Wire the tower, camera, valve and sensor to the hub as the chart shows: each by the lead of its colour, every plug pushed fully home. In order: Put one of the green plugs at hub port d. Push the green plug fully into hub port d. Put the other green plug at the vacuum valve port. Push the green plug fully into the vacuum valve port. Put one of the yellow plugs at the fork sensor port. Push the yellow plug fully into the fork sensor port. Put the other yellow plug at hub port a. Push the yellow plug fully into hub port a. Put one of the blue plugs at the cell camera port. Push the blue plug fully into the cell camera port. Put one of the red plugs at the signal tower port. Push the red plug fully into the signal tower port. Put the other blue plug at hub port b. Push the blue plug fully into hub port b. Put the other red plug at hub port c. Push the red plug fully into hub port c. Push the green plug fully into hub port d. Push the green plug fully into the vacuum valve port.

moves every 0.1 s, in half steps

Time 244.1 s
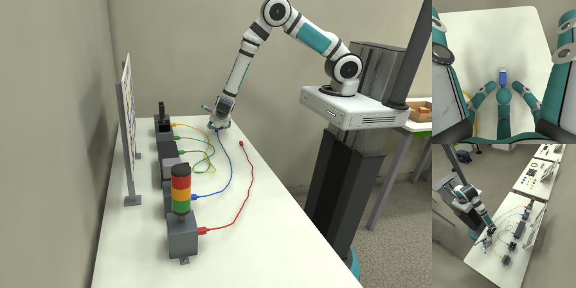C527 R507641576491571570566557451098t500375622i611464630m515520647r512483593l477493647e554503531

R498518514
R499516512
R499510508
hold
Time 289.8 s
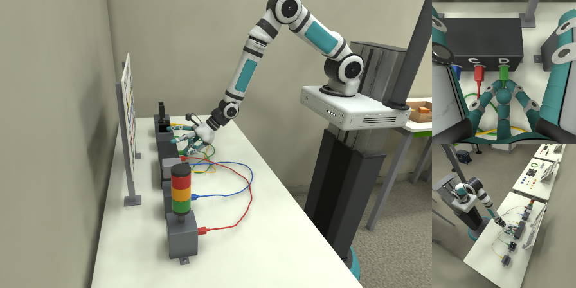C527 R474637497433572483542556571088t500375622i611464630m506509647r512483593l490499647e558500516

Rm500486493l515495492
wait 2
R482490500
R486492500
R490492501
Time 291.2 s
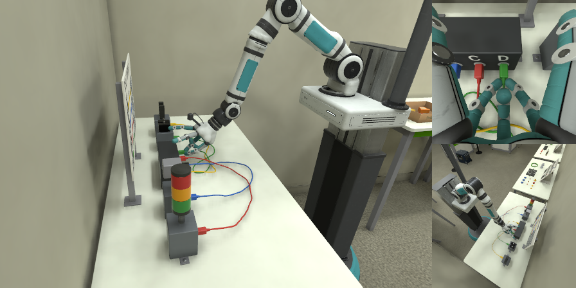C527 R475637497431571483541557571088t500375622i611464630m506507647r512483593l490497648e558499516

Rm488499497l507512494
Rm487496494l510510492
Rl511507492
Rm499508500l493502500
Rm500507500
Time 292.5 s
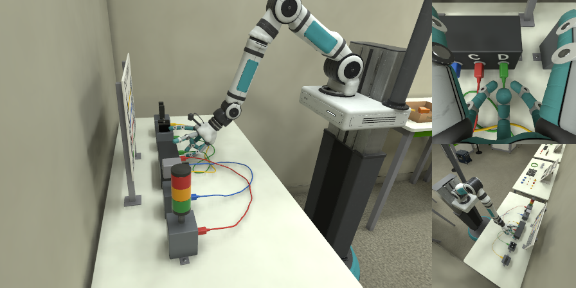C527 R475637497431571483541557571096t500375622i611464630m513518647r512483593l479494647e558499516

hold
hold
R511478507500498500500
R518460514
R510464533498496500500
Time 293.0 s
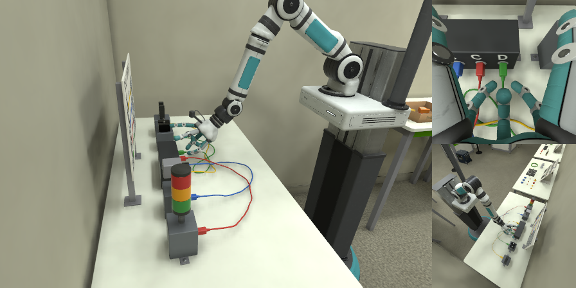C527 R477633499432571482540557571096t500375622i611464630m513518646r512483593l479493647e561496517

R496482553
R486494566
R482496569500504500500
R484498570500506500500
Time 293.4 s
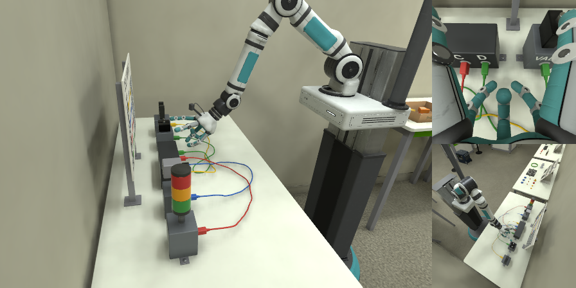C527 R474631511432571481540558571096t500375622i611464630m513518646r512483593l479493647e560494525

R486498570500506500500
R484498570
R484500568500504502500
R483504564500500500500
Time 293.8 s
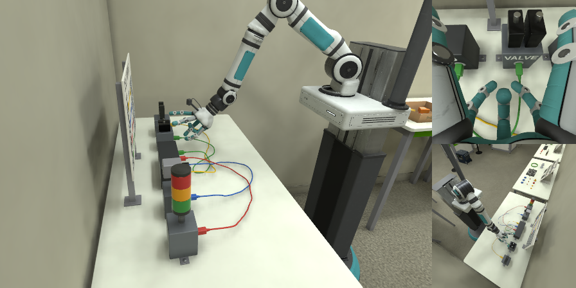C527 R471631526431570484542558570096t500375622i611464630m513518646r512483593l479493647e559496534

R482508552502498500500
R477522531502496500500
R477532509
R486522500
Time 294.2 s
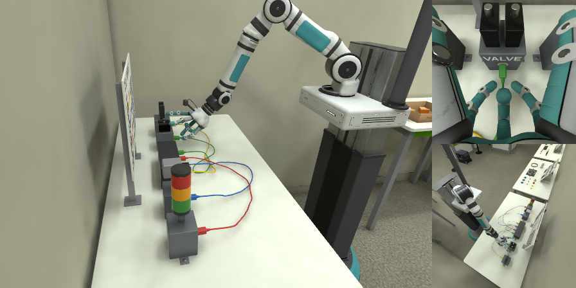C527 R466636533432571483541557571096t500375622i611464630m513518646r512483593l479493647e556501538

hold
hold
hold
hold
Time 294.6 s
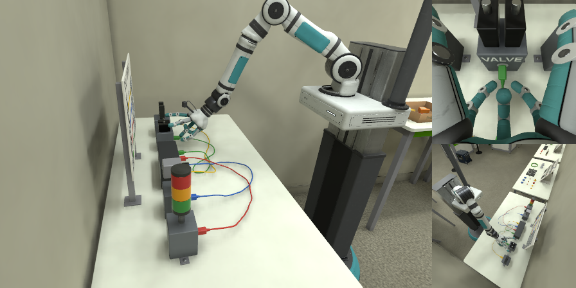C527 R465637533432571483541557571096t500375622i611464630m513518646r512483593l479493647e555502538

hold
hold
R502498498
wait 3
Rm497495500l506502500
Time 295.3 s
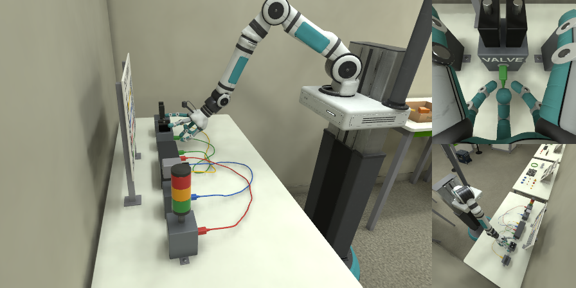C527 R465637532432571483541557571096t500375622i611464630m513518646r512483593l479493647e555502538

hold
Rm497495500
Rm496495500l506502500
Rm496495500l506502500
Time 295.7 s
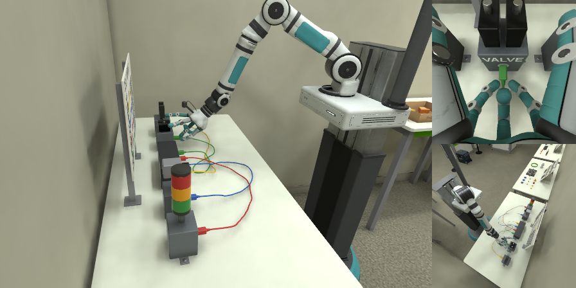C527 R465637532432571483541557571092t500375622i611464630m509512647r512483593l485495648e555502538

Rl506502499
Rm496495499l507502498
Rm496495498l508502497
Rl508502497
Rm495494497l508502497
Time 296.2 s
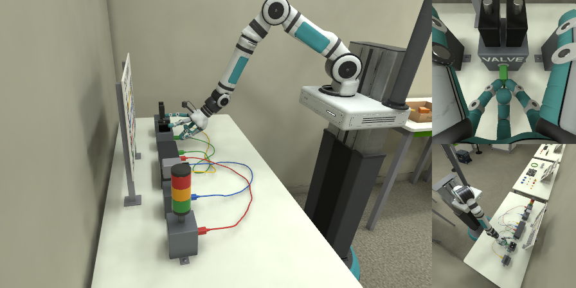C527 R465637532432571483541557571088t500375622i611464630m506508647r512483593l491497647e555502538

Rm495494497l509502496
Rl511502494
Rm493493496l512503493
R498498500m492492494
R496498498m490491493l512504493
hold
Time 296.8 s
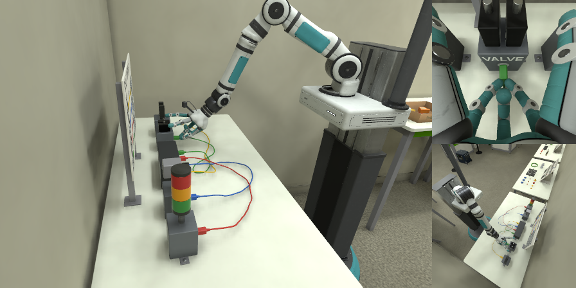C527 R465637532432571483541557571087t500375622i611464630m505507647r512483593l491497647e555502538

R494498497
R492496497
R490496497m498497497l504501497
R490496497l505501496
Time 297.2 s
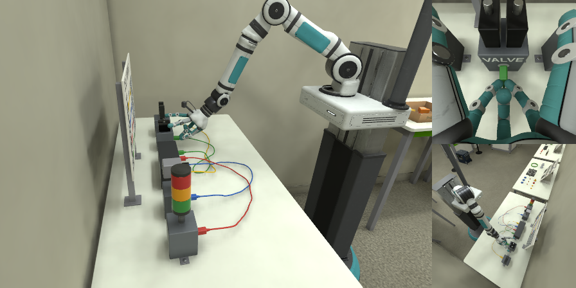C527 R465637532432571483541557571088t500375622i611464630m505508647r512483593l490498647e555502538

R488496497m499495497l507501496
R488496497m498491495l511500494
R488494497m497487493l513499493
R485494496m498486493l513497493
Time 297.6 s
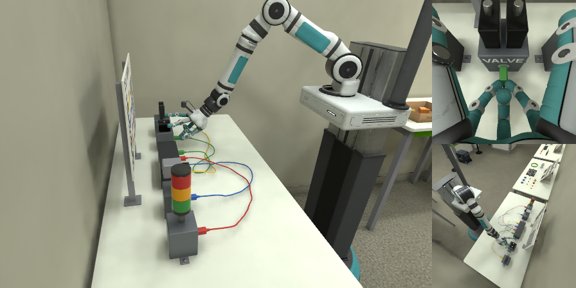C527 R465637532432572483542556571088t500375622i611464630m505509647r512483593l490498647e555502538

R483494496
R481494496
R479494494
hold
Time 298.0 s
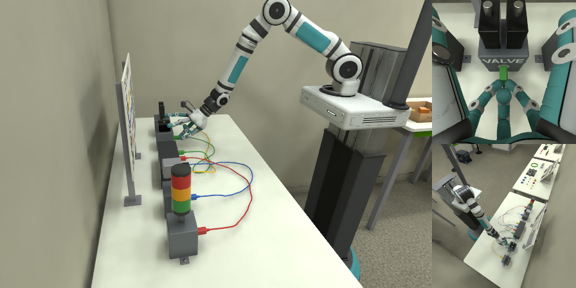C527 R465637532433572483542556571088t500375622i611464630m505508647r512483593l490497646e555502538

Rm498496498l505501498
Rm496493497l506501499
Rm496492496l506500499
R483500496m499489496l507496499
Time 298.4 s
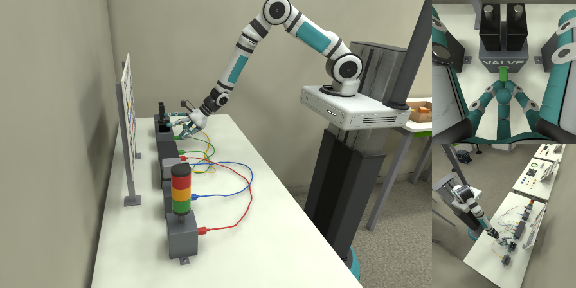C527 R464636532432572483542556571089t500375622i611464630m504510648r512483593l489500647e555502537

R486502498m500486494l510494497
R490502497m500485493l512494496
R492500497
R492498499
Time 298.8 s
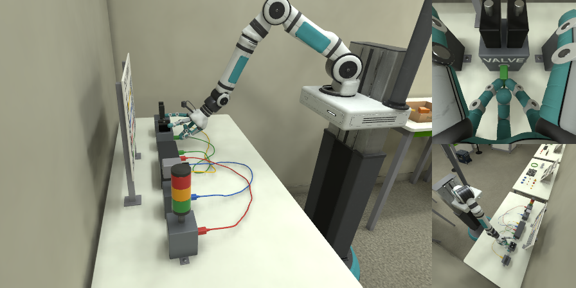C527 R465637532432572483542556571088t500375622i611464630m507507647r512483593l492496647e555502538

R494498499
R496498500
R498498500
R500498502m494500498l501504497
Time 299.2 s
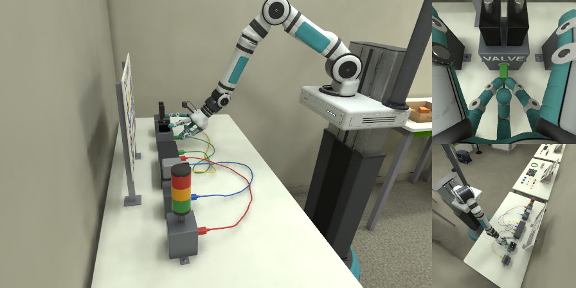C527 R466637532432571483541557571088t500375622i611464630m508504646r512483593l493494647e555502538

R502498502m490501497l500507498
R506498501m488500496l499510497
Rm487498495l503511495
Rm488496494l507510494
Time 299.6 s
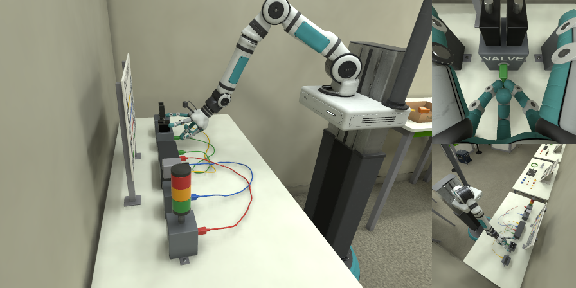C527 R466637532431571483541557571087t500375622i611464630m503508646r512483593l489499647e555502538

Rm489495494l509508494
hold
Rm503505501l494498501
hold
hold
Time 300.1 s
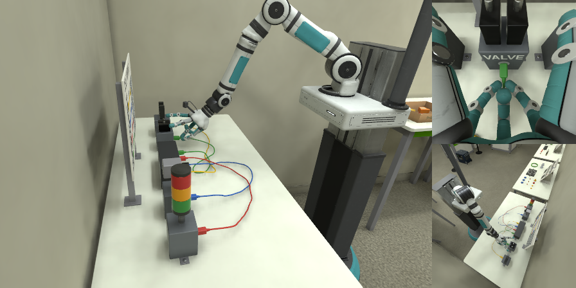C527 R466637532432571483541557571089t500375622i611464630m505511647r512483593l486498647e556502538

Rm503505500l494498500
Rm504504500l495497500
Rm505504500l495496500
Rm505504500l496497500
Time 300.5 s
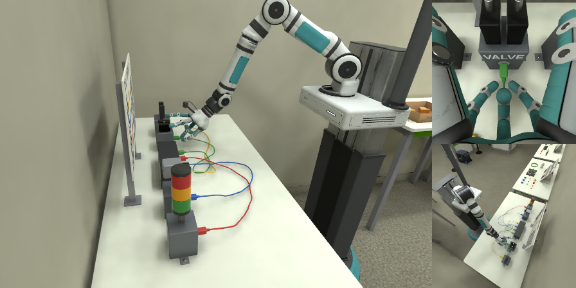C527 R466637532432571483541557571093t500375622i611464630m509515647r512483593l480495647e556502538

Rm504504500
Rl499499500
Rm502501500
hold
hold
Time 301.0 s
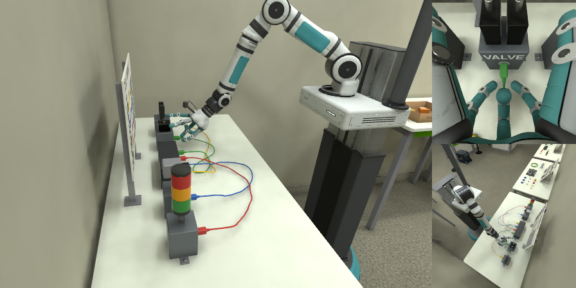C527 R466637532432571483541557571096t500375622i611464630m513518647r512483593l479494647e556502538

R498500500
R494504501
hold
hold
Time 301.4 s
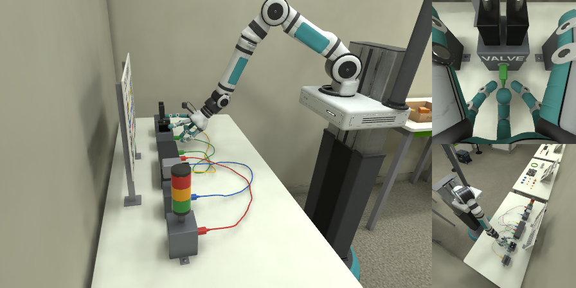C527 R465638532432571483541557571096t500375622i611464630m513518647r512483593l479494647e555503538

hold
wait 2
Rm496495500l506501500
hold
Rl506502500
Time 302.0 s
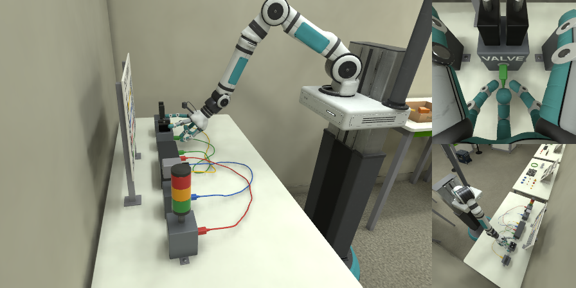C527 R465638532432571483541557571093t500375622i611464630m510514647r512483593l483494647e555503538

Rm497495500l506502500
Rm497495500l506502500
Rm497495499l506502499
Rm496495499l507502498
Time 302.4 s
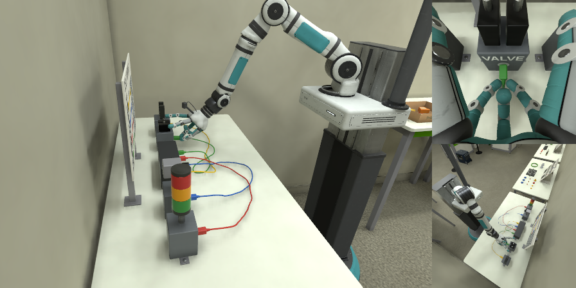C527 R465638532432571483541557571089t500375622i611464630m507509647r512483593l489496647e555503538

Rm496495498l507503497
Rm496495498l508503497
Rm495494497l509503496
Rm494494496l510504495
Rm493493495l511505493
Rm491492494
R498498500m490492493l512505493
Rl511506493
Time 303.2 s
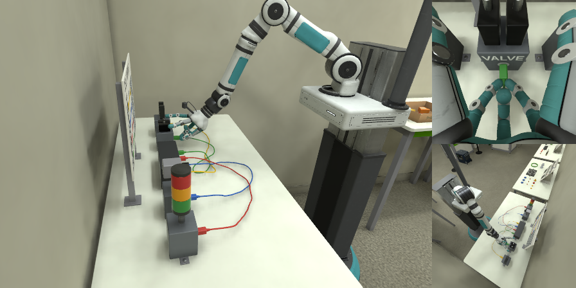C527 R465638532432571483541557571088t500375622i611464630m506507647r512483593l491497647e555503538

R496496498
R494496499
R494496499
R494496499
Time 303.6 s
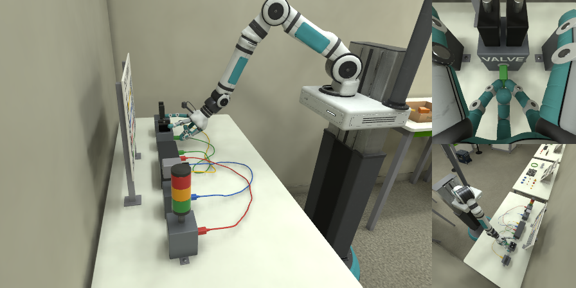C527 R465638532432571483541557571088t500375622i611464630m505509647r512483593l490498648e555503538

R492496497
R490496497
R490496497m499494497l506499497
R490496497m499490495l509498495
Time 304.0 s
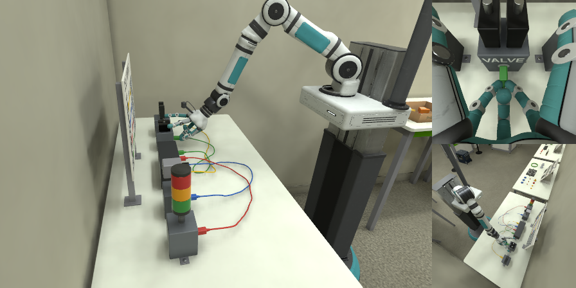C527 R465637532432571483542557571088t500375622i611464630m504510647r512483593l489499648e555503538

R488494497m499487493l512496494
R486494498m500485492l515495492
R485492496m500485492
R481492496m500486493l514496493
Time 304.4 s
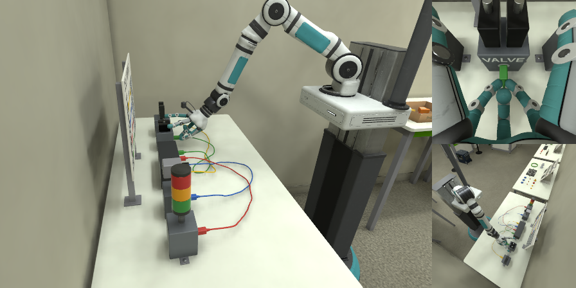C527 R465637532433572483542556571088t500375622i611464630m506508646r512483593l491496646e555503538

R479492496
R479490496
hold
R479492494
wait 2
R481492496
R486492498
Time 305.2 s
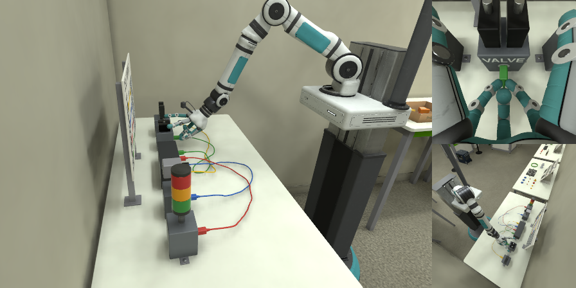C527 R465637532433572483542556571088t500375622i611464630m506508646r512483593l491496646e555503538

R488492497
R490494499
R494494499
R496492500
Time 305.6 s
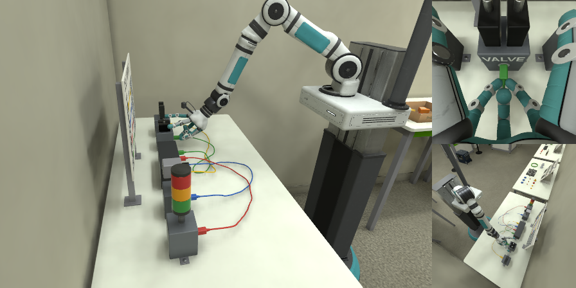C527 R465638532432572483542556571088t500375622i611464630m508506646r512483593l492495646e555503538

R496492500
R498492500
R498492500
Rm493501499l501507499
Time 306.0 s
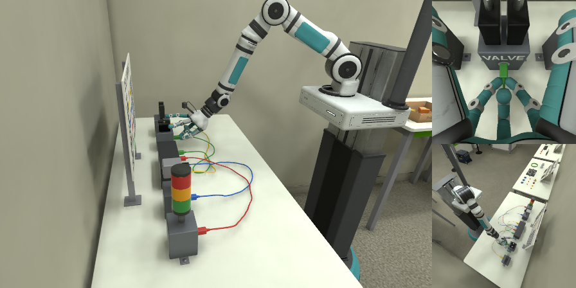C527 R466638532432571483542557571088t500375622i611464630m509504646r512483593l493493646e555502538

Rm489501499l502511498
Rm489501499l504511497
Rm489499497l506510496
Rm500508500l493502500
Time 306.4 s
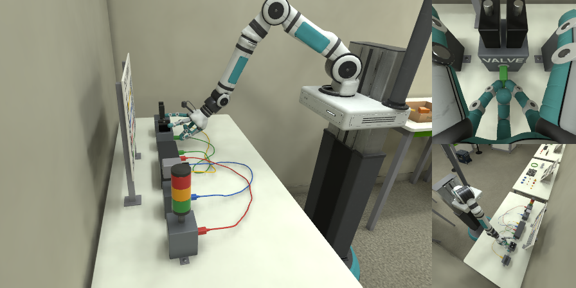C527 R465637532432571483541557571089t500375622i611464630m504510648r512483593l488500648e555502538

Rm502506500l494500500
Rm505504501l495497501
Rm507502500l496494500
Rm507502500l496494500
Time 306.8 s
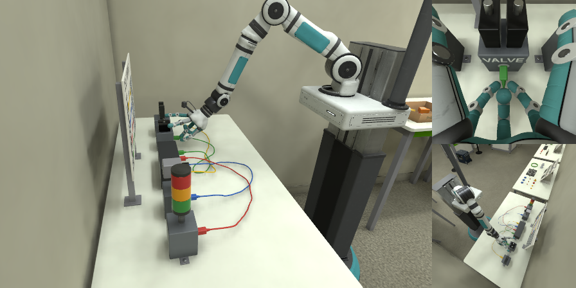C527 R465637532432571483541557571093t500375622i611464630m508515649r512483593l483498648e555502538

Rm506503500l495495500
Rm504504500l496497500
Rm502502499l498499499
hold
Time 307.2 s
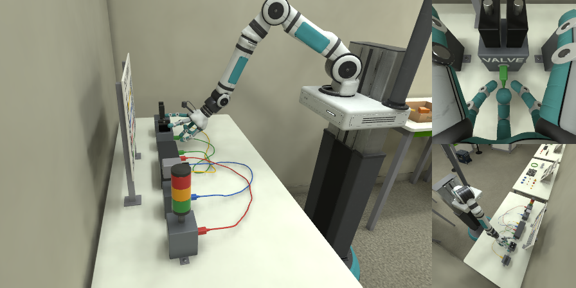C527 R465637532432571483541557571096t500375622i611464630m513518647r512483593l479493647e555502538

Rm500500499l500500499
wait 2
R515478504
R527456507500502500500
R537442510500504502500
